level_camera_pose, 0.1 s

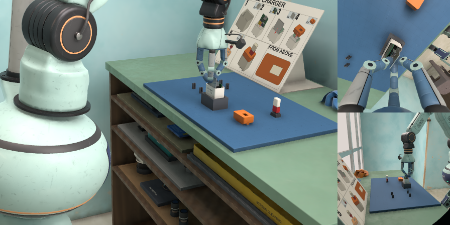R 132 445 1445, 0 100 1, -90 0 -44, 2, tips 0 -10 147, 7 5 147, -7 5 147. Base. Camera 545, 1 36 93, 100 -2 0
R533611611500600501410500456002t500500500i500500500m500500500 B500500500

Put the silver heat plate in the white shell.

R533611611500600501410500456010t500495499i503501500m497501500
